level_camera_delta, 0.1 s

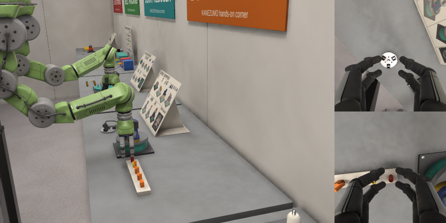R -186 582 1302, 0 100 0, -17 0 99, 23, tips 18 -19 147, 18 20 147, -18 19 146, -18 -19 146. L -315 485 1784, 0 100 0, 94 0 -35, 39, tips 18 28 147, 18 -27 146, -18 -28 146, -18 28 147. Base. Camera 645, -1 30 95, 100 3 0

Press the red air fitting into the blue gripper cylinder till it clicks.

R502519502500500500501t500500500i500500499m500500500r500500500 L500500500500500500501t500500500i500500500m500499500r500500500
